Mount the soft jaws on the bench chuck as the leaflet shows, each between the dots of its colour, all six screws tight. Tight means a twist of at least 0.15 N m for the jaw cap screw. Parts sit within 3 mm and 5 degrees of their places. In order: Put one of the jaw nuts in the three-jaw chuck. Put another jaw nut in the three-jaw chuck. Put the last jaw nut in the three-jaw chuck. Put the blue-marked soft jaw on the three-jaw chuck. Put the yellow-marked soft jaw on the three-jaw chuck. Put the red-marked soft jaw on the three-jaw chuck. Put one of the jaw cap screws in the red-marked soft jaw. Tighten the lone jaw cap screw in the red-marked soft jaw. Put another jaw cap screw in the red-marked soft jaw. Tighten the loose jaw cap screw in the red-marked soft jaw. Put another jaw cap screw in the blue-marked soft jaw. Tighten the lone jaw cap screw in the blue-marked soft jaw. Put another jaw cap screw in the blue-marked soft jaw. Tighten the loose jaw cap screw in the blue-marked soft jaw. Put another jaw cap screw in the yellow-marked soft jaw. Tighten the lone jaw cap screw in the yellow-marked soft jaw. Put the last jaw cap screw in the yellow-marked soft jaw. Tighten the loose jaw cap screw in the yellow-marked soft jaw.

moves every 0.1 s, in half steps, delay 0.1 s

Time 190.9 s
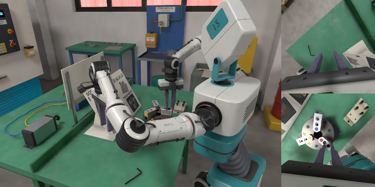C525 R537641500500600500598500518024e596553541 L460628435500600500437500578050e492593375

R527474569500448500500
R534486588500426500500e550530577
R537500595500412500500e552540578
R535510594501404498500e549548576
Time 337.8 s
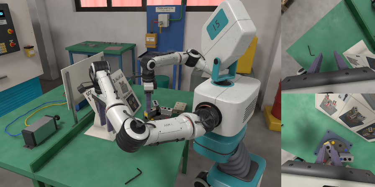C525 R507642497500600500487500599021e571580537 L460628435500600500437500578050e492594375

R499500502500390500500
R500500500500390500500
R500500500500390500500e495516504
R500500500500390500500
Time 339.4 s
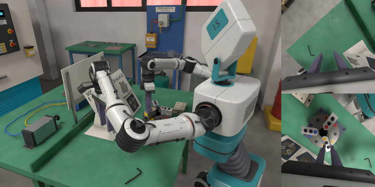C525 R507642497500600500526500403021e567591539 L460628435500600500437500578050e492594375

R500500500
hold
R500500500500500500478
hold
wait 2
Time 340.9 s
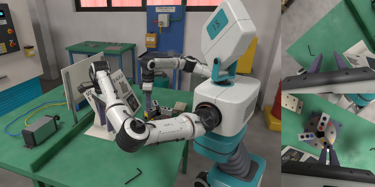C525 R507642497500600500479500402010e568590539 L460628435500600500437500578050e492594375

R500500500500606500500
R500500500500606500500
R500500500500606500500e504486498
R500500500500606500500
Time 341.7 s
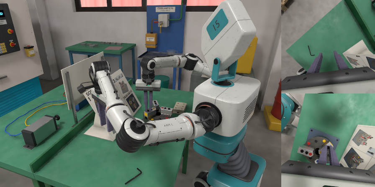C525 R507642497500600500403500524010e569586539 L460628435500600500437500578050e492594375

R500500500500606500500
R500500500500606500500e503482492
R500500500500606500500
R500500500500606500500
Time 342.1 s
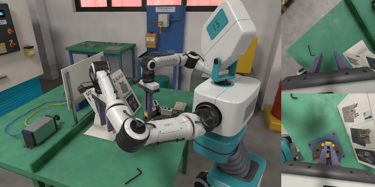C525 R507642497500600500459500591010e570581538 L460628435500600500437500578050e492594375

R500500500500606500500e504484493
R500500500500606500500
R500500500500606500500e505480492
R500500500500606500500
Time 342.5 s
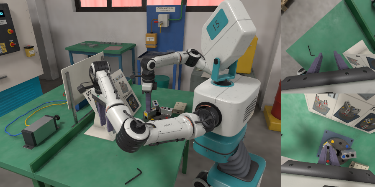C525 R507643497500600500528500596010e571579537 L460628435500600500437500578050e492594375

R500500500500606500500e506480490
R500500500500606500500
R500498500500598500500
R499498502500562500500
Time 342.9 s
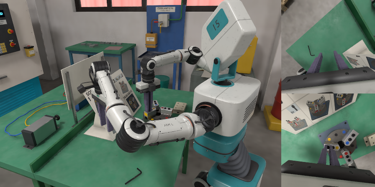C525 R507643497500600500588500547010e572575535 L460628435500600500437500578050e492594375

hold
hold
R500500500
R500500500500500500515
R500500500500500500512
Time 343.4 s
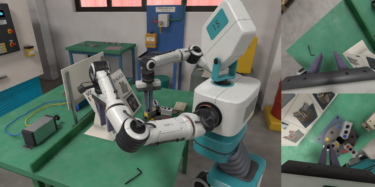C525 R507642497500600500598500521010e572574534 L460628435500600500437500578050e492594375

hold
hold
hold
hold
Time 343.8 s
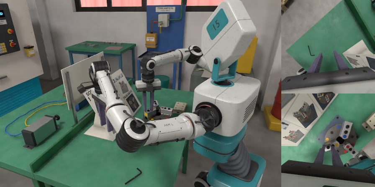C525 R507642497500600500598500521023e572574534 L460628435500600500437500578050e492594375

R500500500500494500500e502496497
R499500502500456500500e499502502
R496500502500416500500
R495500504500398500500
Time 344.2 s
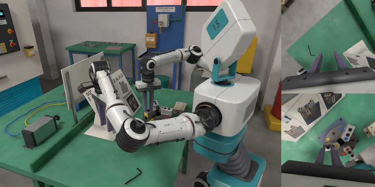C525 R507642497500600500590500543022e572574534 L460628435500600500437500578050e492594375

R496500502500396500500e494518506
R496500500500394500500
R495500497500394500500
R494500494500394500500e490514496
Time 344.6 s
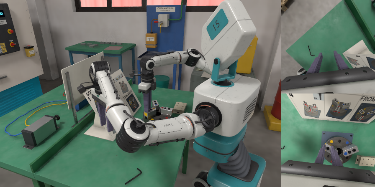C525 R506642497500600500523500597022e570580536 L460628435500600500437500578050e492594375

R494502494500394500500e493510496
R499502494502396501500
R503502492500396500500
R504502493500394500500
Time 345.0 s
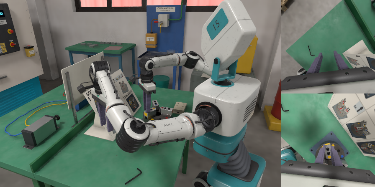C525 R505643496500600500456500590022e569582536 L460628435500600500437500578050e492593375

R505502496500394500500e498510503
R507502497500396500500
R507502497500398500500
R506502499500408500500e500508507
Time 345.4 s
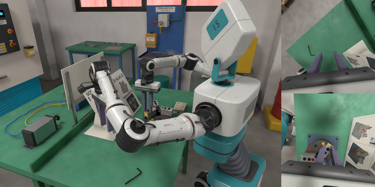C525 R506643495500600500405500531022e568585537 L460628435500600500437500578050e492594375

R504500500500424500478
R503498499500456500500
hold
hold
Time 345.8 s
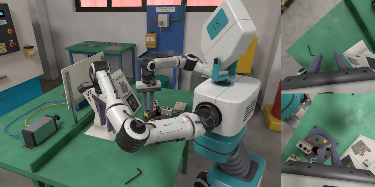C525 R507643495501600500401501486012e568587538 L460628435500600500437500578050e492593375

hold
hold
R498500499500508500500
R496500500500546500500
R493500500500586500500e503488495
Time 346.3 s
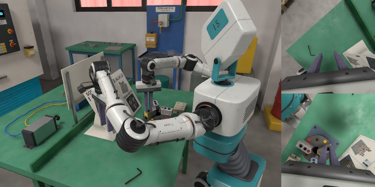C525 R507643495501600500401501488011e568587538 L460628435500600500437500578050e492594375

R492500502502604501500
R493502503502608501500
R492500505500608500500e506484494
R494500506499608502500
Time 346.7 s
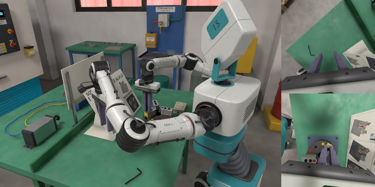C525 R506643495500600500418500557011e568585536 L460628435500600500437500578050e492593375

R496500507502610501500
R497500508500610500500
R497500508500608500500e507484497
R500500507500600500515e508480498
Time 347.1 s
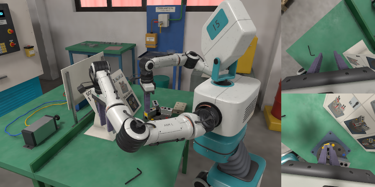C525 R505643497500600500497500600010e569581536 L460628435500600500437500578050e492594375

R500500504500564500512
hold
hold
hold
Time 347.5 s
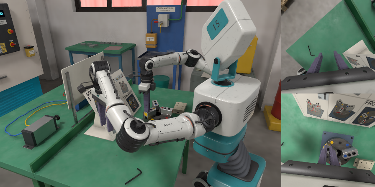C525 R505643498500600500534500594010e570579535 L460628435500600500437500578050e492593375

hold
R500500500500492500500
R499500497500452500500
R500502493500408500500
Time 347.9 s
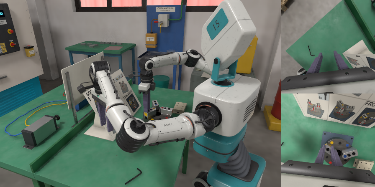C525 R505643498500600500532500595022e570580535 L460628435500600500437500578050e492594375

R501502491500388500500e494514501
R503500492500384500500e497508501
R504498493502384501500e496510502
R506500494500384500500e497514505
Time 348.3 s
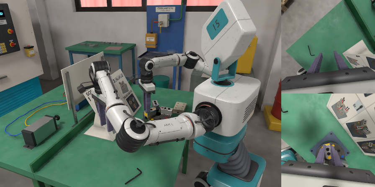C525 R505643496500600500447500585022e568583536 L460628435500600500437500578050e492593375

R505500496500384500500e498514506
R507500497500388500500
R507500497500400500500
R506500499500418500477e500506504
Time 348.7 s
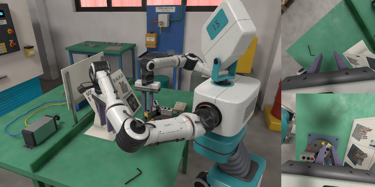C525 R506643495500600500403500525022e568586537 L460628435500600500437500578050e492594375

R503500499500452500500
R502500501500484500500
R500500500
R500500500500500500500
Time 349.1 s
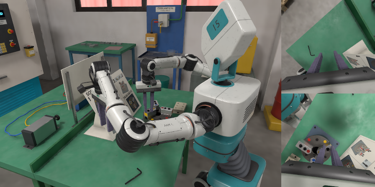C525 R507643495500600500401500486011e568587538 L460628435500600500437500578050e492594375

hold
R500500500500508500500
R496500500500546500500
R493500500500586500500
